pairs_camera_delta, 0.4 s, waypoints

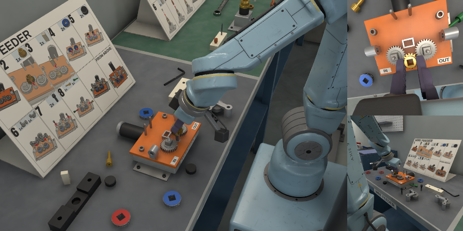R 7 26 885, -38 55 75, 43 -61 67, 17. Camera 698, -3 -75 -66

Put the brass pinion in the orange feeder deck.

position x=+3 y=+2 z=+0 rotation rx=+2.8 ry=-3.1 rz=+5.4 grip=-17
